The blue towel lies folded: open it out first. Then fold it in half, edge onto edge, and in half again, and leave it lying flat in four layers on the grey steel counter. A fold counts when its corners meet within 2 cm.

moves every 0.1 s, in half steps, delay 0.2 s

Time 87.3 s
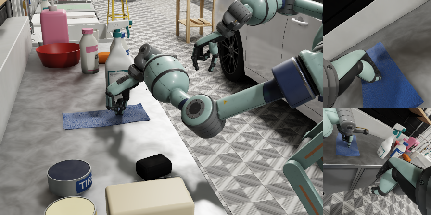C522 R539599585496600492409499542019t515523624i515571625m507543574r490540566e627548634 L466626551497599510596501528000t515462625i517450625m506456575r490460566e531600480

Lt501489496i501508497m500500499
Lt503474488i504524489m500500497r500499498
Lt506461478i508537478r500500497
Lt506458475i509540473m500500497r500500497
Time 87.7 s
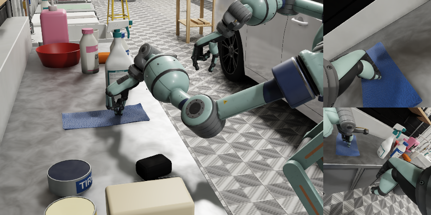C522 R539599585496600492409499542019t515523624i515571625m507543574r490540566e627548634 L466626551497599510596501528000t515459626i517449626m506456574r490460566e531600480

Li509539473m500500497r500500497
Lt510458476m500500497r500500497
Lt511470482i505522482m500500497r500500497
Lt511473485i504518486m500500497r500500497
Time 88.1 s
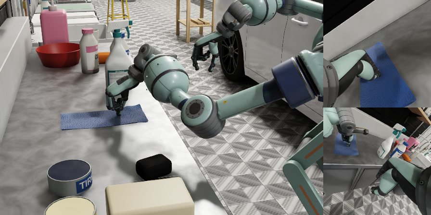C522 R539599585496600492409499542019t515523624i515571625m507543574r490540566e627548634 L466626551497600509596501528000t508445619i520467617m506455570r490460562e531601480

Lm500500497r500499497
Lt511478486i504514490m500500497r500499497
Lt507514505i497480509m500501499r500498500
Li498480509m500503501r500500503
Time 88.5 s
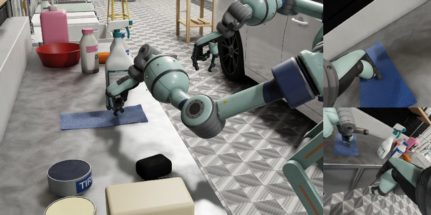C522 R539599585496600492409499542019t515523624i515571625m507543574r490540566e627548634 L466626551497599509596501528000t507444619i520468617m506452569r490459558e531601480

Lt506514504i498482507m501504503r500501506
Li500488504m500503504r500501506
Li500491503
Lt505503501i501495502
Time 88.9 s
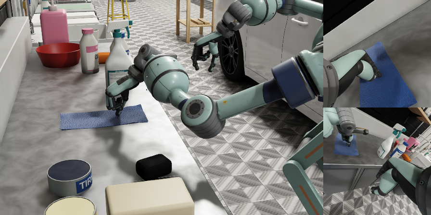C522 R539599585496600492409499542019t515523624i515571625m507543574r490540566e627548634 L466626551497599509596501528000t508452621i519456623m506456571r490459562e531601480

Lt505502501i501495502m500500499r500500499
Lt504502501m500500498r500500498
Lm500500497r500500497
Li501494502
Lm500500498
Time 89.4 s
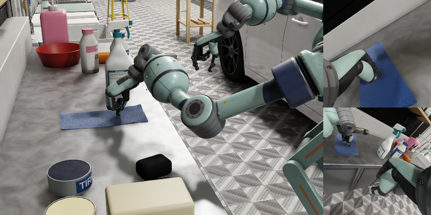C522 R539599585496600492409499542019t515523624i515571625m507543574r490540566e627548634 L466626551497599509596501528000t509452620i520457623m506456570r490459562e531601480

Lt503503501r500500499
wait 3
Li501493503
Lt502503501
hold
L502498498i501495502
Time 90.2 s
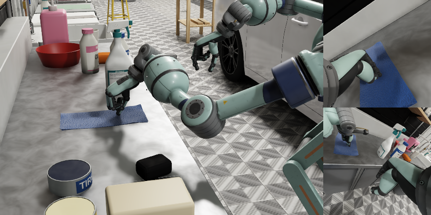C522 R539599585496600492409499542019t515523624i515571625m507543574r490540566e627548634 L466626551497599509596501528000t509453620i520457623m506456569r490459561e531601480

hold
hold
Lt503485495i501517492
L504496496t506471487i505530482m501500499r500499499
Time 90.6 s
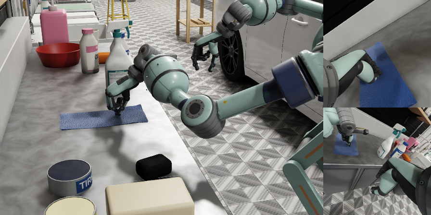C522 R539599585496600492409499542019t515523624i515571625m507543574r490540566e627548634 L466626551497599509596501528000t510455620i521451625m506456569r490459561e531601480

L504480496t507468485i507532479m501500497r500499498
L504460498t509476489i507520487r500499497
L506444500t509481491i504511492m500500497
L510434501t508484491i503507496m500500497r500499497e486462523
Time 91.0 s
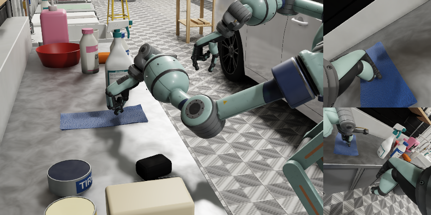C522 R539599585496600492409499542019t515523624i515571625m507543574r490540566e627548634 L466624551497599509596501528000t508445618i520469616m507455568r490458559e530599481

L514426501t506514505i499479509m500502499r500500501e486458523
L518418501t505514505m500503503r500501505e488456527
L526418504t505512504i500485506m500503504r500502506
L536424506t504505501i501493503r500501504
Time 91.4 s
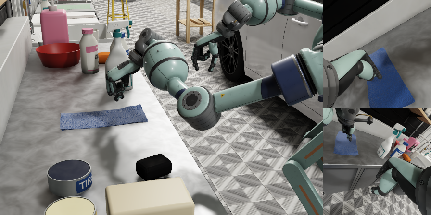C522 R539599585496600492409499542019t515523624i515571625m507543574r490540566e627548634 L468610551496599509596501528000t508448619i519461621m506455567r490458558e527592482

L553440514i501496502m500499500r500500501
L565458518m500499499r500500499e500478526
L565476520m500500498e484452501
L559484516i501495502r500500498e473428480
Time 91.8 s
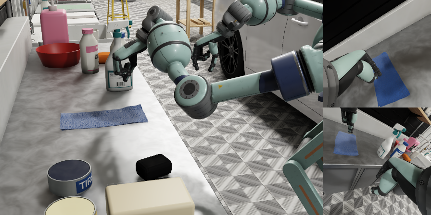C522 R539599585496600492409499542019t515523624i515571625m507543574r490540566e627548634 L476596554496599510596501527000t509452620i520455624m506456570r490459563e526588486

L557492512m500500499e479432487
L561494514e486436497
L551498511e493456508
Lt502504501e499480510
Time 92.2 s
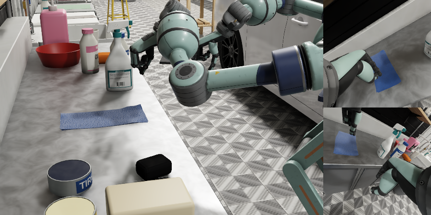C522 R539599585496600492409499542019t515523624i515571625m507543574r490540566e627548634 L489593557496600509596502528000t509453620i520455624m506456569r490459561e521574481

L508500501
hold
hold
Li501497501
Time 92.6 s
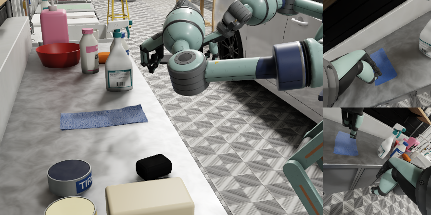C522 R539599585496600492409499542019t515523624i515571625m507543574r490540566e627548634 L494593558496600509596501528000t509454620i521453624m506456568r490459561e521571481

L498500496
L471510484500502498500t501512503i499490503m500500501r500500501e495486488
L442520472502504498500t501531504i499474504m500500504r500500504e490480467
L426528465502506498500t501541502i499461502m500500505r500501505e494498472
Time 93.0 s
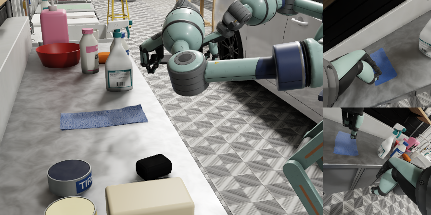C522 R539599585496600492409499542019t515523624i515571625m507543574r490540566e627548634 L493593558496600509596501527000t510456620i521450626m506456568r490459561e521572481

L426534467500508500500t502534500i499466499m500500505e497510480
L430542473500508500500t502519498i497480497r500500502
L433546478500506500500t502506499i496491497
L439546480t501501500i497495498
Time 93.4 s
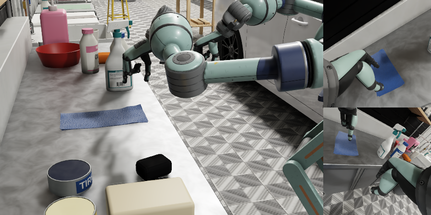C522 R538599585496600492409499542019t515523624i515571625m507543574r490540566e627548634 L479599553498600509597499523042t512493624i520415629m506456573r490460565e519570472

L447548482i498496498
L455546487t501500501i499496498
L464542492i499496498
L482524495t501499501i499497498
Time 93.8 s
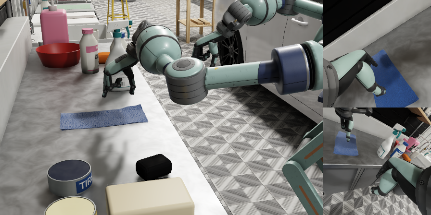C522 R539599585496600492409499542019t515523624i515571625m507543574r490540566e627549634 L464611549499600509598499521050t514499623i516411628m506456575r490460566e519574470

L496506498i499497497
hold
hold
Li500498499
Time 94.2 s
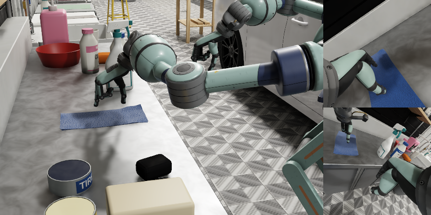C522 R539599585496600492409499542019t515523624i515571625m507543574r490540566e627549634 L459615548499600509598499521050t515499624i515411627m506456575r490460566e520576470

hold
L496512496
L482532493
L480544493
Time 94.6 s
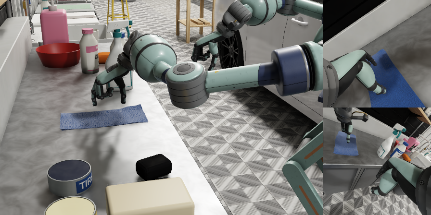C522 R539599585496600492409499542019t515523624i515571625m507543574r490540566e627549634 L459615548499600510598499521051t515499625i515408625m506456575r490460566e520576470

L488538495
L498528498
L504520498
L506510498
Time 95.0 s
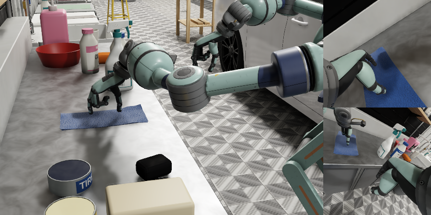C522 R539599585496600492409499542019t515523624i515571625m507543574r490540566e627549634 L455624547499600509598499521051t515499625i515408625m506456575r490460566e521580471

L504502496
hold
hold
hold
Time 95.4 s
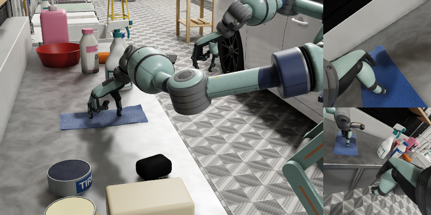C522 R539599585496600492409499542019t515523624i515571625m507543574r490540566e627549634 L456626547499600510598499521051t515499625i515408625m506456575r490460566e521580471

L504502498t500497500i500503500
Lt500496500i500505500
hold
Lt500495500i500505500
Li500505500
Lt500495500i500505500
Lt500495500i500505500
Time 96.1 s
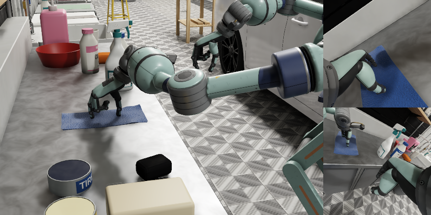C522 R539599585496600492409499542019t515523624i515571625m507543574r490540566e627549634 L456626547499600510598499521045t515495624i515414625m506456575r490460566e521580471

Lt500495500i500505500
Lt500495500i500505500
Li500505500
Lt500495500i500505500
Li500505500
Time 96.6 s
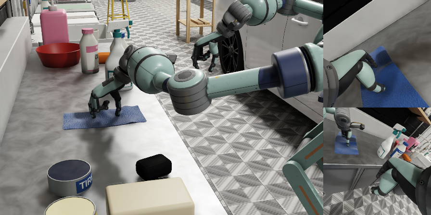C522 R539599585496600492409499542019t515523624i515571625m507543574r490540566e627549634 L456626547499600510598499521040t515492624i515417625m506456575r490460566e521580471

Lt500495500i500505500
Li500505500
Lt500495500i500505500
Li500505500
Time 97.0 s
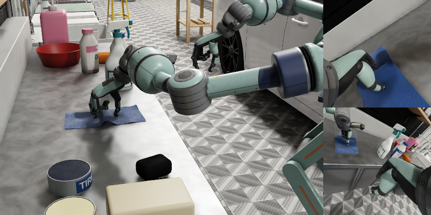C522 R539599585496600492409499542019t515523624i515571625m507543574r490540566e627549634 L456626547499600510598499521033t515488624i515423625m506456575r490460566e521580471

Lt500495500i500505500
Lt500495500i500505500
Li500505500
Lt500495500i500505500
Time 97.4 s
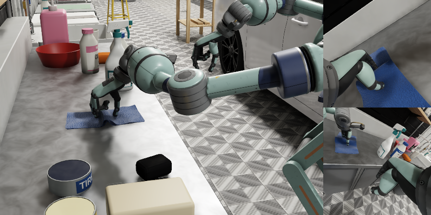C522 R539599585496600492409499542019t515523624i515571625m507543574r490540566e627549634 L456626547499600510598499521027t515484624i515428625m506456575r490460566e521580471

Lt500495500i500505500
Li500505500
Lt500495500i500506500
Lt500495500i500506500
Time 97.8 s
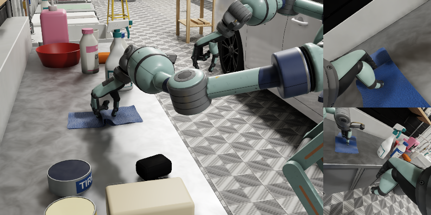C522 R539599585496600492409499542019t515523624i515571625m507543574r490540566e627549634 L456626547498600510598499521020t515480624i515432626m507456575r490460566e521580471

Lt500495500i501506500
Lt500495500i501507500
Lt500495500i501507500
Lt500494500i501508500
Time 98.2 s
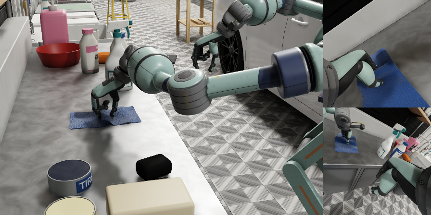C522 R539599585496600492409499542019t515523624i515571625m507543574r490540566e627549634 L456626547498600510598500521014t515476625i515437626m507456575r490460566e521580471

Lt500494500i501508499
Lt500494500i501509499
Lt500494500i501509498
Lt500493499i501505499
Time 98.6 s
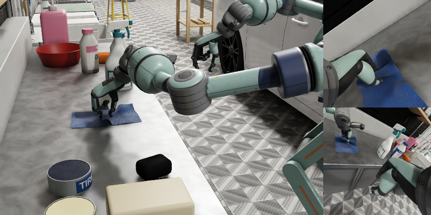C522 R539599585496600492409499542019t515523624i515571625m507543574r490540566e627549634 L456626547498600510598500521005t515470625i516444627m506456575r490460566e521580471

Lt501489497i502512496m500500499
Lt503473490i505528488m500500497r500500498
Lt505460481i508539477r500500497
Lt506455477i509540473m500500497
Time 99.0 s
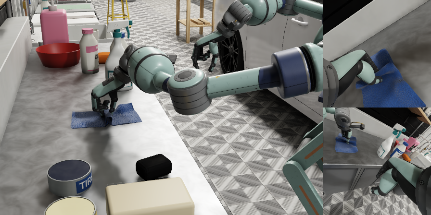C522 R539599585496600492409499542019t515523624i515571625m507543574r490540566e627549634 L456626547499600510598499521002t515469625i517448626m506456574r490460566e521580471

Lm500500497r500500497
Lm500500497r500500497
Lt508458478i509538473m500500497
Lm500500497r500500497
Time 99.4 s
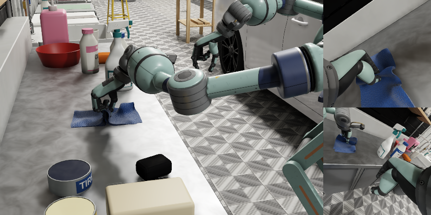C522 R539599585496600492409499542019t515523624i515571625m507543574r490540566e627549634 L456626547499600510598499521000t512465624i517452625m507456570r490460562e521580471

Lm500500497
Lm500500497r500499497
Lm500500497
Lm500500497r500499498
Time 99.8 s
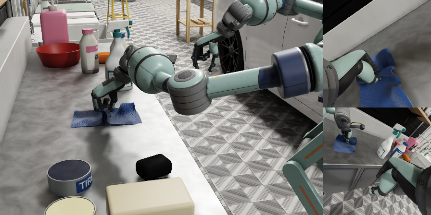C522 R539599585496600492409499542019t515523624i515571625m507543574r490540566e627549634 L456626547498600510598499521000t512464624i517451625m507456567r490460559e521580471

Lm500499498r500499499
L502500496t508461479i509538474r500499499
L502482496t507463482i508536477r500499499
L504462498t507465483i507534479
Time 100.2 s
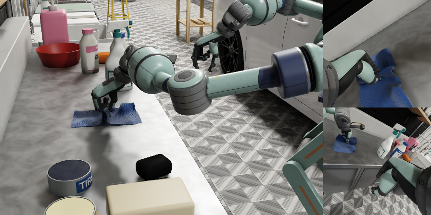C522 R539599585496600492409499542019t515523624i515571625m507543574r490540566e627549634 L456626547498600510598500521000t512464624i517451625m507456563r490458557e521580471

L508444501t507467485i507533481
L514434499t506468485i506532481
L518424499t506468486i506531482
L522420501
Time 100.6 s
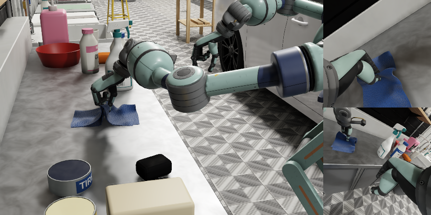C522 R539599585496600492409499542019t515523624i515571625m507543574r490540566e627549634 L456618547499600510598499521000t512464624i517451625m507455563r490457556e520576471

L532420506
L542428507t506469487
L557444510i506530483e501478520
L569462513e501484522
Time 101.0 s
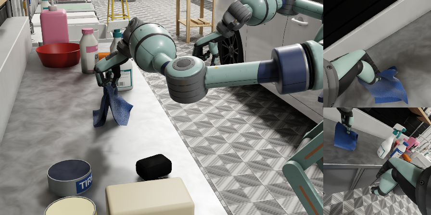C522 R539599585496600492409499542019t515523624i515571625m507543574r490540566e627549634 L461602548498600510598500521000t512464624i517451625m507455563r490457556e519570471

L575474515
L575484515
L571490515
L571494515
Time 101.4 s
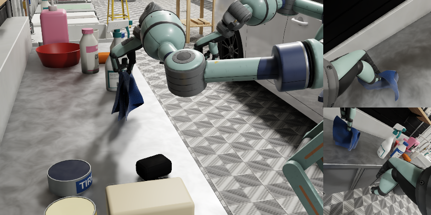C522 R539599585496600492409499542019t515523624i515571625m507543574r490540566e627549634 L474595551498600510598500521000t512464624i517450625m507455563r490457556e519568471

L569494515e503488522
L561496512e501476518
L536496504e501482514
Le501494510
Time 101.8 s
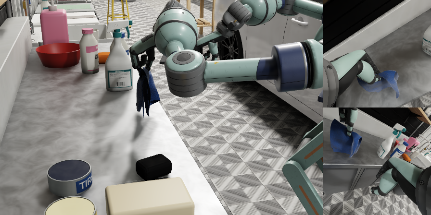C522 R539599585496600492409499542019t515523624i515571625m507543574r490540566e627548634 L490593554498600510598500521000t512464624i517450625m507455563r490457556e519566474

L504500498
L502500498
hold
hold
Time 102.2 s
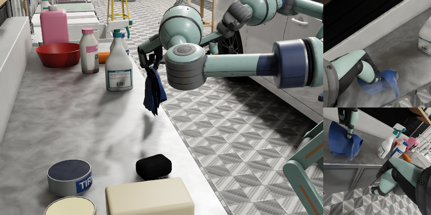C522 R539599585496600492409499542019t515523624i515571625m507543574r490540566e627548634 L493593555498600509598500521000t512464624i517450625m507455563r490457556e519565474

hold
hold
hold
L502498498502500500500
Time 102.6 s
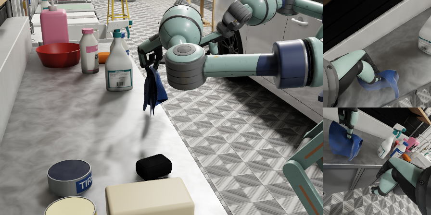C522 R539599585496600492409499542019t515523624i515571625m507543574r490540566e627548634 L493593555499600509598500521000t512464624i517450625m507455563r490457556e519565474

hold
hold
hold
hold
